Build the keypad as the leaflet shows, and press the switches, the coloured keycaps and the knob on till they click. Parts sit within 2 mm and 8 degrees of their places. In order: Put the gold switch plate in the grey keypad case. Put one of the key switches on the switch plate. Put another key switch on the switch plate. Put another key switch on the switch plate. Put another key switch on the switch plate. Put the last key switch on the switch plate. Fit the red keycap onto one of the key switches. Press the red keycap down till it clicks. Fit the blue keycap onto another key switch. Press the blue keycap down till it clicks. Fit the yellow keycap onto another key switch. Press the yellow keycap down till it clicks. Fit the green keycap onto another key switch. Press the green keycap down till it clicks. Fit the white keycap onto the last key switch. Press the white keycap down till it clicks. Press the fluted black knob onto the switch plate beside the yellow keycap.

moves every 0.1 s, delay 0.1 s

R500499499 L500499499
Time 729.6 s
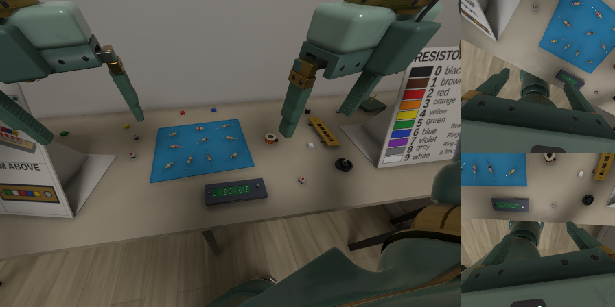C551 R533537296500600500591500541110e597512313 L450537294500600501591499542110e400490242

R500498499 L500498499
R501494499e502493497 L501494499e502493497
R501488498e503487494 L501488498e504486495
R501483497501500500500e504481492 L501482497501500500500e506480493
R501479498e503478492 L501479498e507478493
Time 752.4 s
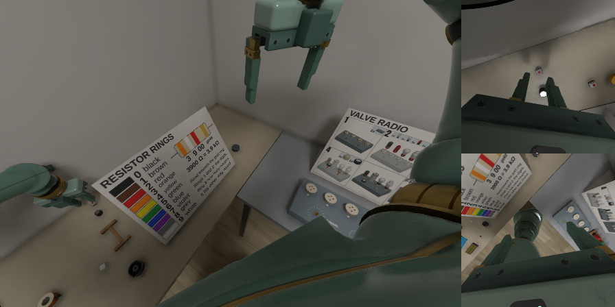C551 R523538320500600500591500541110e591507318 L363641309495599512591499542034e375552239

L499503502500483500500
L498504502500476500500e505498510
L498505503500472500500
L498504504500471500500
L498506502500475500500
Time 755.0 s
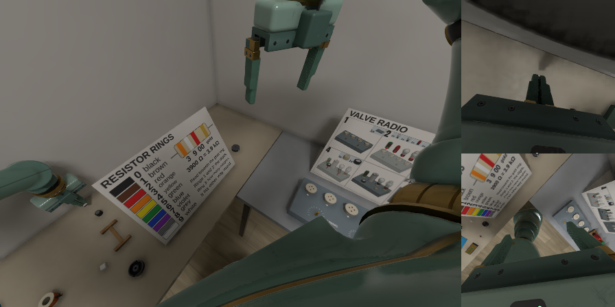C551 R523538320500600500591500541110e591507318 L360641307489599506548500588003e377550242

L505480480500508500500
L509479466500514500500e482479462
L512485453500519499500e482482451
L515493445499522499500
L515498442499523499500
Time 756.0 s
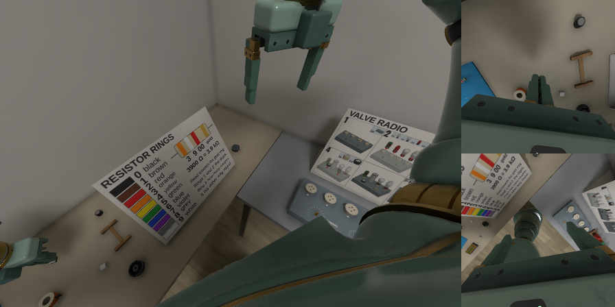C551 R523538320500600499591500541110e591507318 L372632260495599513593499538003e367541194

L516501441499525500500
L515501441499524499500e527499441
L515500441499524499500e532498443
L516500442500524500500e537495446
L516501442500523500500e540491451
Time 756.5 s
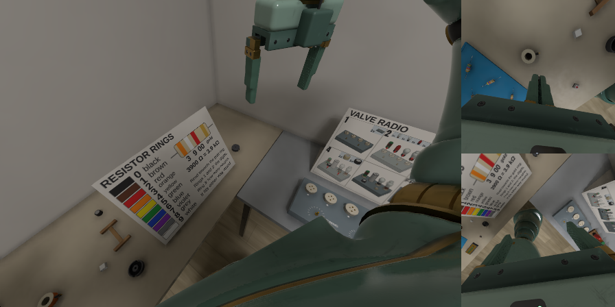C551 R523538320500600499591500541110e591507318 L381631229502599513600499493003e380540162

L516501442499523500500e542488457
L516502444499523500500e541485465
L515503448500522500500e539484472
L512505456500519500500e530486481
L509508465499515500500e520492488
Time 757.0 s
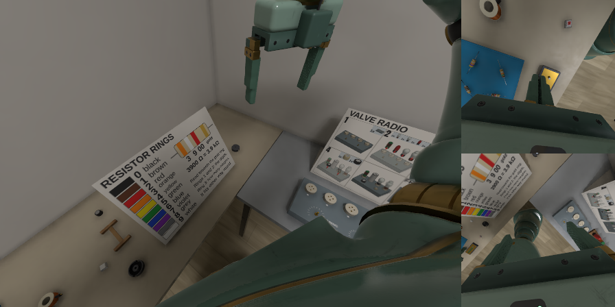C551 R523538320500600500591500541110e591507318 L389633199506599511588500453003e402534140

L505510478499509500500
L503509488500505500500
L501505495
hold
hold
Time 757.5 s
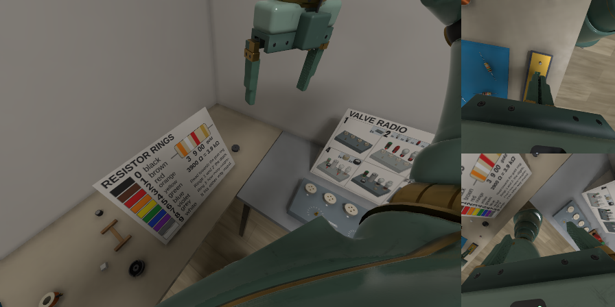C551 R523539320500600500591500541110e591507318 L391637191508599510582500442003e408533137

hold
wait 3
L501506501
L501511502
L500512502
L500511501
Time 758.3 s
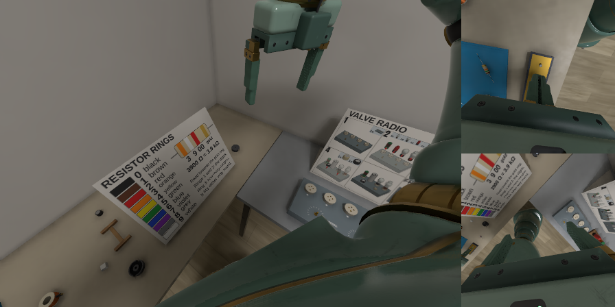C551 R523539320500600500591500541110e591507318 L391640191508599510582500442003e406534137

L500507500
L500503500
hold
L500501501e501503500
L499501500e501503500
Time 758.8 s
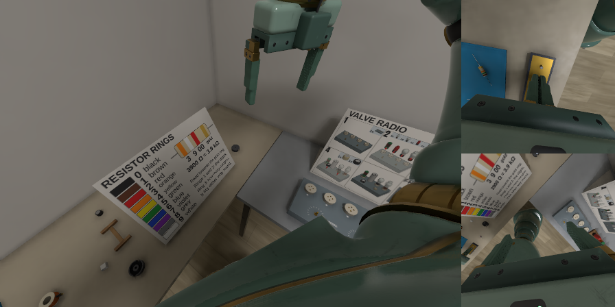C551 R523538320500600500591500541110e591507318 L391643192507599510582500442003e404536139

L499501499e501502500
L500502499
hold
L501502499
L502502500
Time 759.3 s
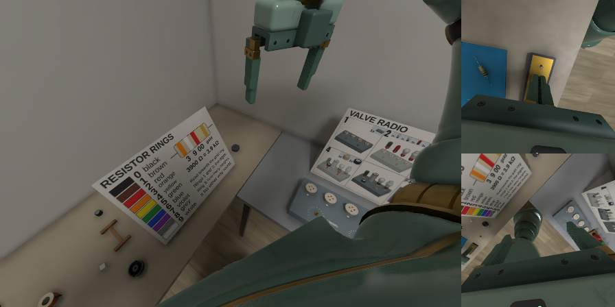C551 R523538320500600500591500541110e591507318 L391642191507599510582500442003e405536138

L501503500
hold
L500505499
L500507499
L500509499
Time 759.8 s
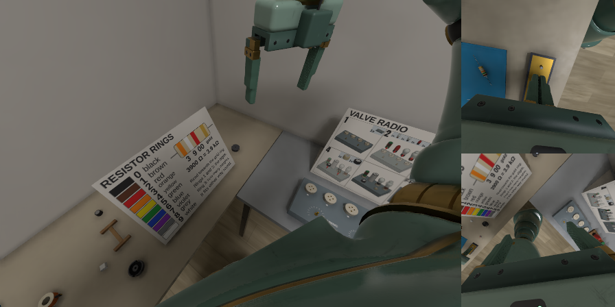C551 R523538320500600500591500541110e591507318 L391642191507599510582500442003e404536138

L500511499
hold
hold
L500508499
L500505499
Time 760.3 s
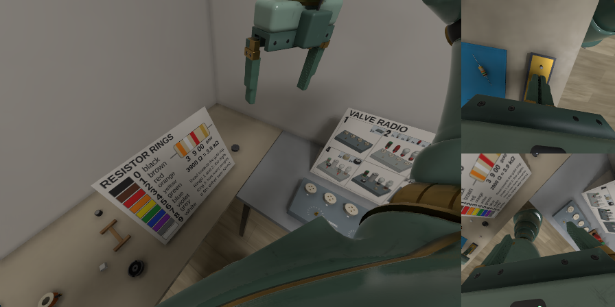C551 R523538320500600500591500541110e590507318 L391643191507599510582500442003e404536138

hold
hold
hold
L500500500
L500496499e502498499
L500490500e505495497
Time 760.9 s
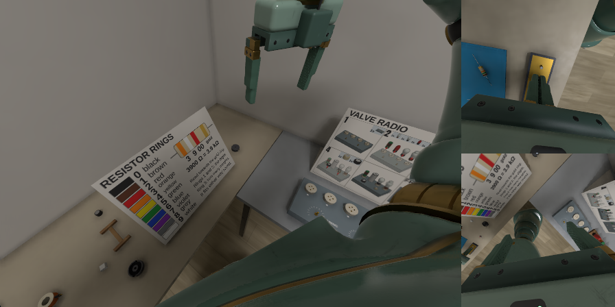C551 R523538320500600500591500541110e591507318 L391642191507599510582500442003e404536138

L501486500e505492497
L501487500e504492498
L500491500e503494499
L500495500e502497500
L500498500e501499500
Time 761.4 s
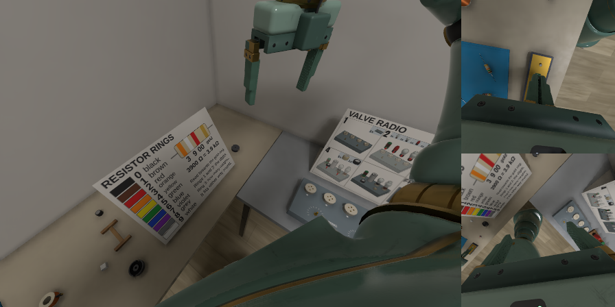C551 R523539320500600500591500541110e591507318 L391637191507599510582500442003e407533137

hold
hold
hold
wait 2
L500506499
L500512498
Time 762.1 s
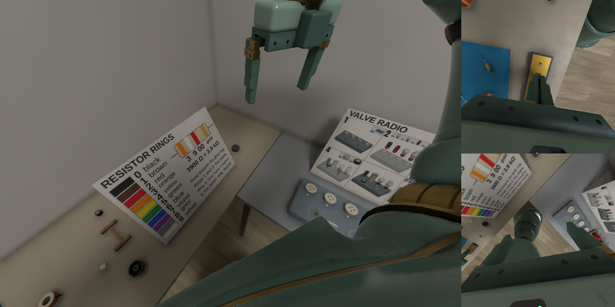C551 R523538320500600500591500541110e591507318 L391637191507599510582500442003e407532137

L500513499
L500510499
L500507500
L500504500e500505500
Le501504500
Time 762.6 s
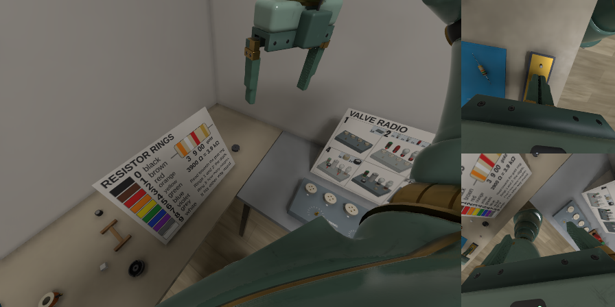C551 R523538320500600500591500541110e591507318 L391643191507599510582500442003e405535138

L500501500
L499501500
L499500499
hold
L500501499
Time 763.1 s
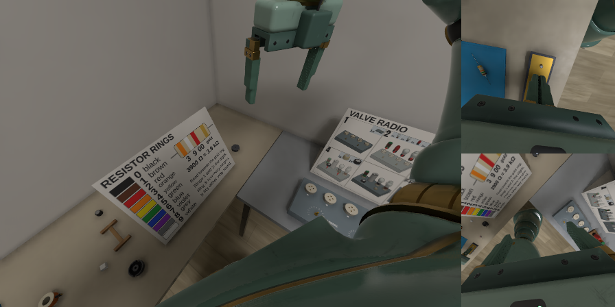C551 R523538320500600500591500541110e591507318 L391643191508599510582500442003e405536138

L501501499
L502501500
L500502500
hold
L500503500
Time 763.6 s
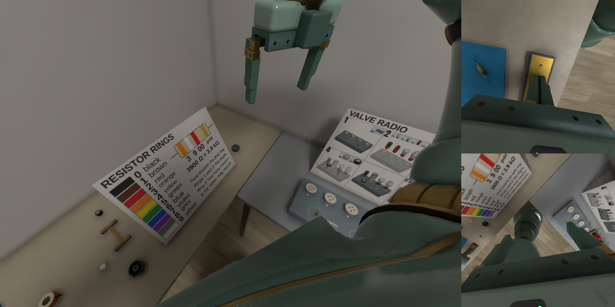C551 R523538320500600500591500541110e591507318 L391643191508599510582500442003e405536138

L500504500
L500505500
L500506500
hold
hold
L500503499
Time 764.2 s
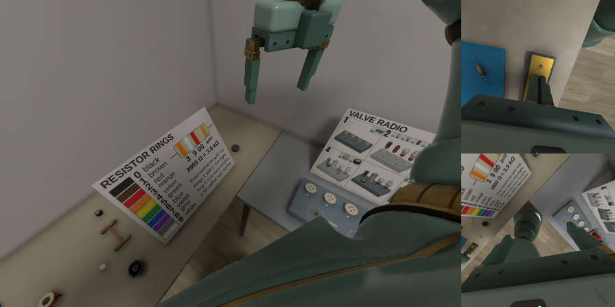C551 R523538320500600500591500541110e591507318 L391644191507599510582500442003e404537138

L500500499
hold
hold
hold
L500500500500500500514
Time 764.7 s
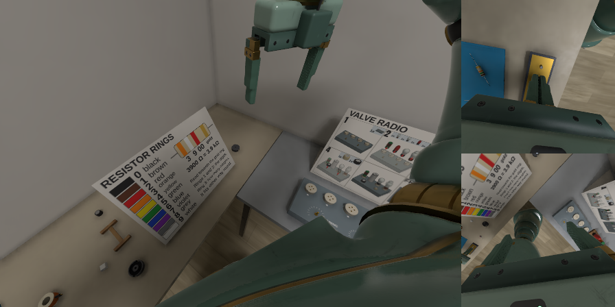C551 R523538320500600500591500541110e591507318 L391644191507599510582500442003e404537138

L500500500500500500511
hold
L499500500
L500495500e503499498
L500488501e505494497
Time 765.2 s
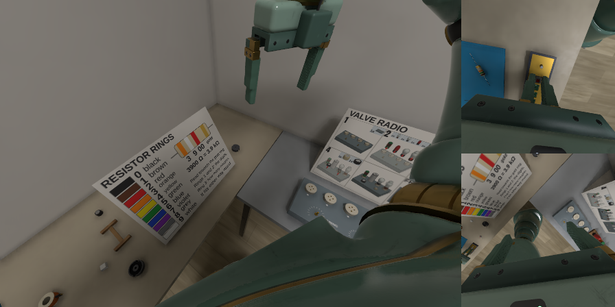C551 R523538320500600500591500541110e591507318 L391644191507599510582500442014e404537139

L499480508e502491499
L498474520499499500500e495491504
L497476537499498499520e481498512
L496484551500497499500e466508523
L496492559500497500500e456514533
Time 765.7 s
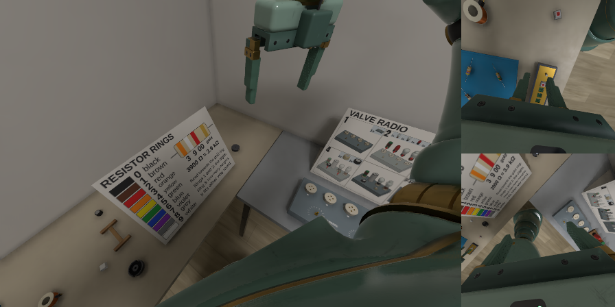C551 R523538320500600500591500541110e591507318 L390633202508599510583499444034e402533140

L498498561499497501500e451515544
L499500562499497501500
L501499562499497501500
L502499561499497501500
L503499560499496501500
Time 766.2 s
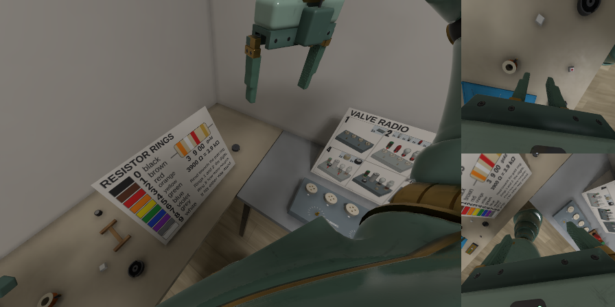C551 R523537319500600500591500541110e591507318 L390631235506600508586499449034e378540165

L504500560499497501500e477501569
L504500561499497501500e484499570
L504499561499497501500e491499568
L505500560499497501500e498501565
L504499561499497501500e504500563
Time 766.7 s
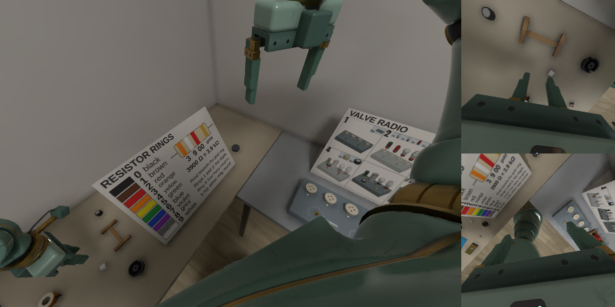C551 R523538320500600500591500541110e591507318 L392632268504600505589499455034e367541203

L504499561499497501500e510501561
L505499561499497501500e514502558
L506499561499497501500e519504556
L505501561499497501500e524507554
L504503560499497501500e529509551
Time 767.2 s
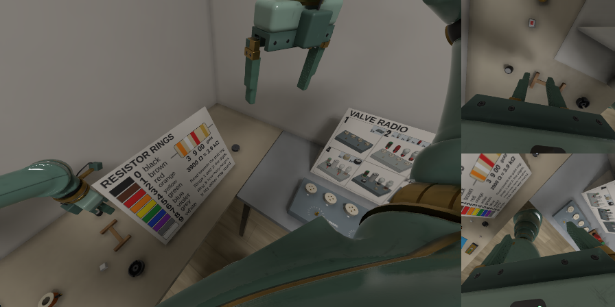C551 R523538320500600500591500541110e591507318 L394632302502600502592499460034e373543236

L504509553500497501500e532515546
L503516543500498501500e532520537
L502520529e527521527
L500519515500499501500
L498512505
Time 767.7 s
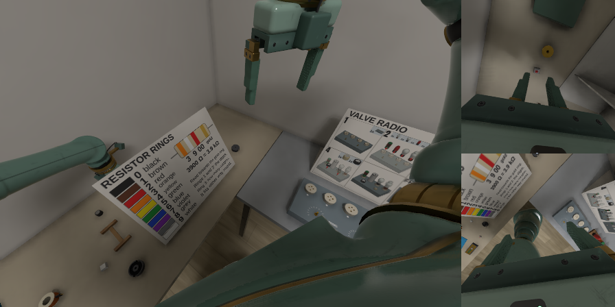C551 R523539320500600500591500541110e591507318 L397639325501600500593499464034e389551259

L498506499
hold
hold
hold
hold
hold
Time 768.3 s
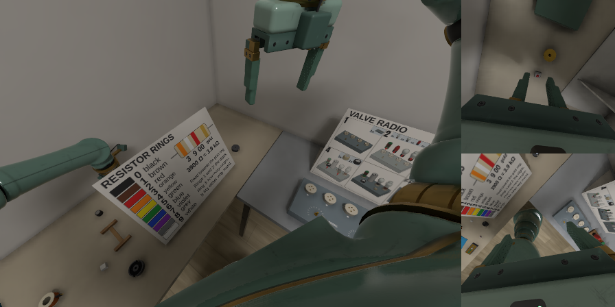C551 R523538320500600500591500541110e591507318 L396642326500600500593500464034e392554261

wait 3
L500503499
L499508498500501500500
L500511497
L500512497
L500511499
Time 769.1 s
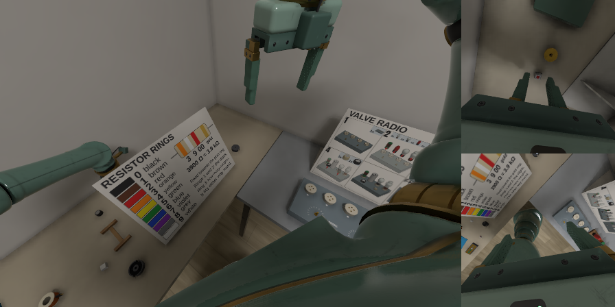C551 R523538320500600500591500541110e591507318 L396645325501600500593499463034e392556261

L500508500
L500504500
hold
hold
L500500499500500500466
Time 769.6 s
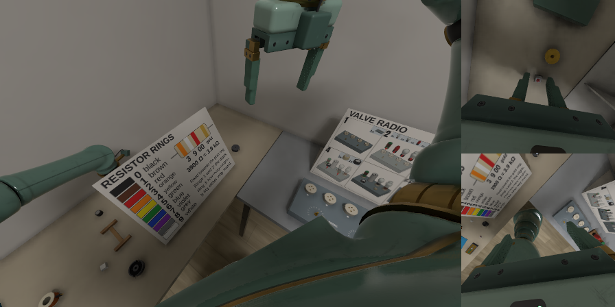C551 R523538320500600500591500541110e591507318 L396648325500600500593500463034e394559261

hold
hold
hold
L500499500
L500494499
L500486499
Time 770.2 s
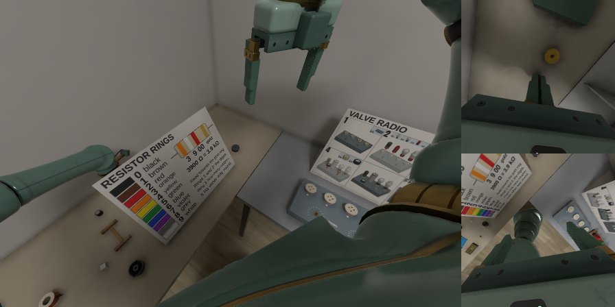C551 R523538320500600500591500541110e591507318 L396648325500600500593500463003e393558261

L500474500
L501465500
L500463500e489475496
L499466500e492477497
L500475500e495484497
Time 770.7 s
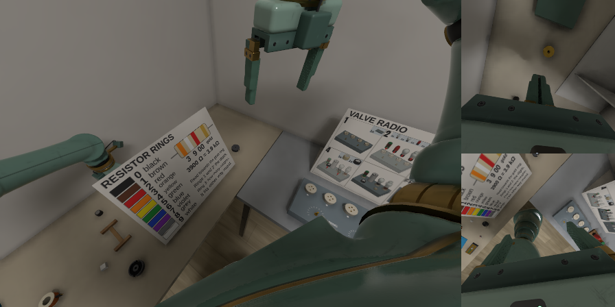C551 R523538320500600500591500541110e591507318 L396634325500600501593500463003e388549259

L500484500e497490498
L500493499e499496499
hold
hold
L501500499
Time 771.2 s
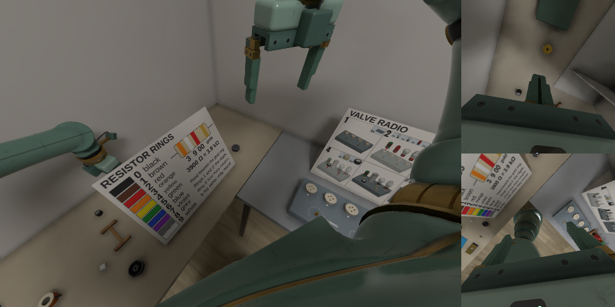C551 R523538320500600500591500541110e591507318 L396626325500600500593500463003e387544258

hold
B496502500
B490507500
B483512500
B476516501
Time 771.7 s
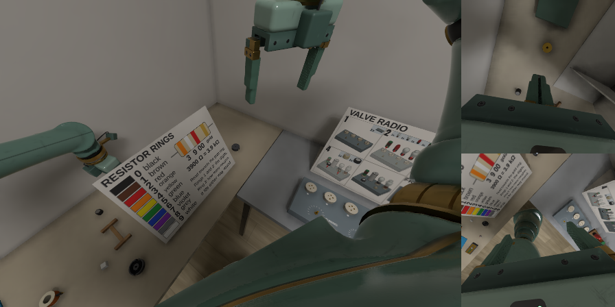C551 R523538320500600499591500541110e591507317 L396626324500600500593499463003e387544257

B469520501
B464524501
B459527501
B456529501
B454531501
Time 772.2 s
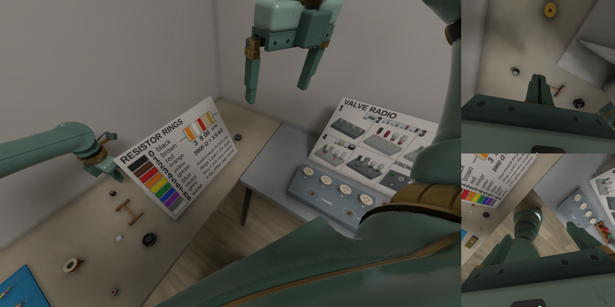C551 R523538320500600499591500541110e591507317 L396626325500600500593500463003e387544257

B453531501
B453531501
B454530501
B457528501
B461526501
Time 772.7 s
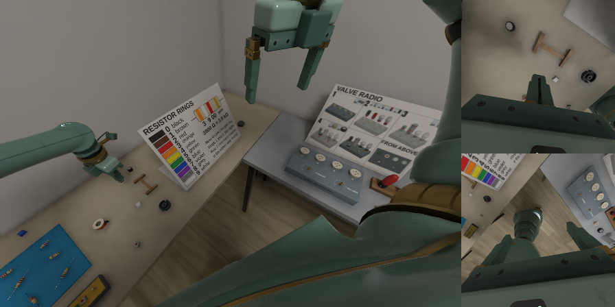C551 R523538320500600500591500541110e591507318 L396626325500600500593500463003e387544258

B466523501
B472519501
B478514501
B485510500
hold
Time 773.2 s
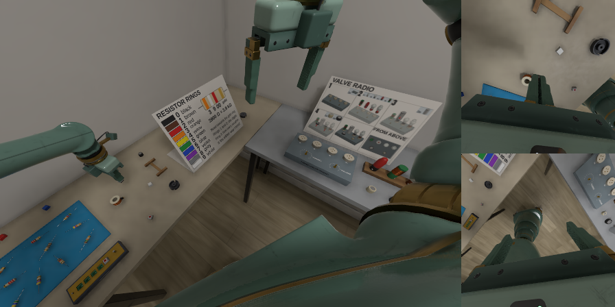C551 R523538320500600500591500541110e591507318 L396626325501600500593500463003e387544258

hold
hold
hold
hold
hold
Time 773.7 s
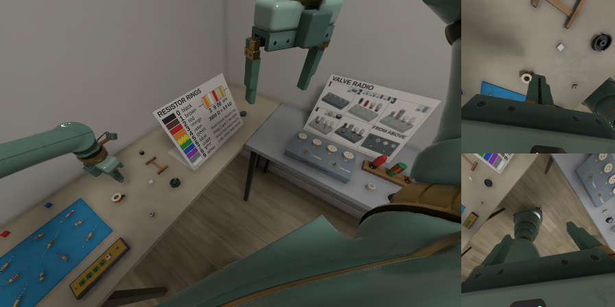C551 R523538320500600499591500541110e591507317 L396626325500600500593499463003e387544257

hold
L501501493500501500500
L501501483500502500500
L502503469500503500500
L503505456500505500500
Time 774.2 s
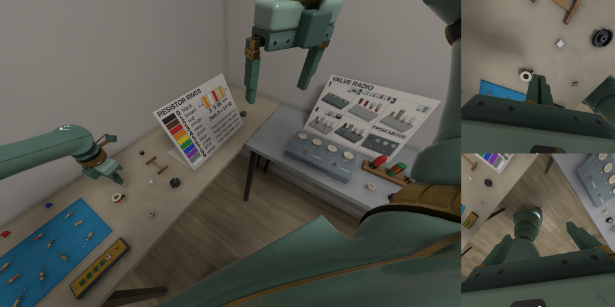C551 R523538320500600499591500541110e591507318 L396627321500600500593500462003e384543255

L504506446500506499500
L504506442499507499500
L504506440499507500500
L504506439499507500500e483497456
L505506440499507500500e486498455
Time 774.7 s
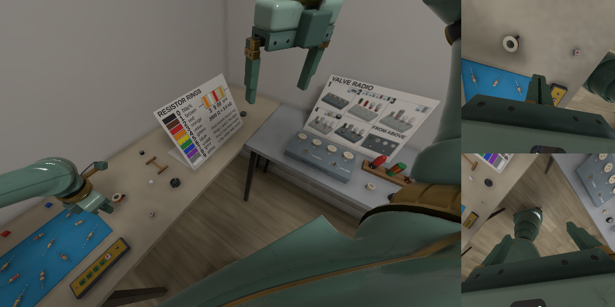C551 R523538320500600499591500541110e591507318 L398630294500600501588500452003e372542234

L505507442499506499500e490501455
L504509450499505500500
L503512459499505500500
L502512474
L502510486500501500500
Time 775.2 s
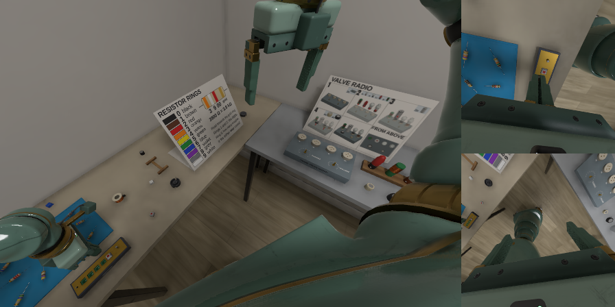C551 R523539320500600500591500541110e591508318 L400635266500600500582500443003e367543213

L501505494
hold
hold
L500500500
hold
hold
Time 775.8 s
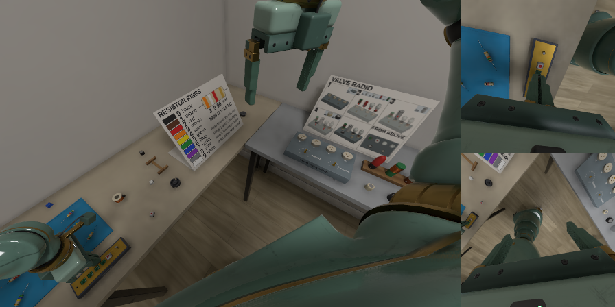C551 R523539320500600500591500541110e591507318 L400638262500600500581500442003e367544210

hold
L500505500500501500500
L501511500
L501512500
L500510500
L500506500
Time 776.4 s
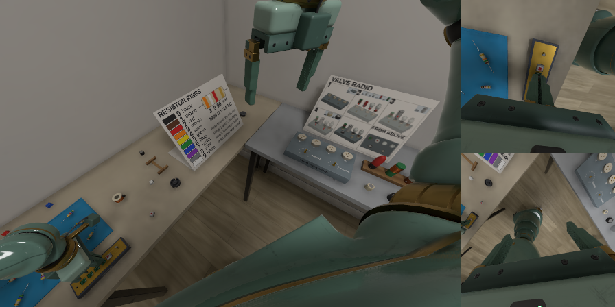C551 R523539320500600500591500541110e591507318 L401641262500600500581500441003e367546212

L500503500
L500501501
hold
L499500500
L499501499
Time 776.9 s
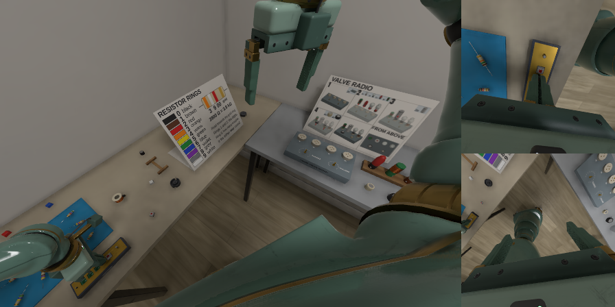C551 R523539320500600500591500541110e591507318 L401643263500600500581500441003e367547213

L499501498
L500501498
L501500499
L502501500
L501501500
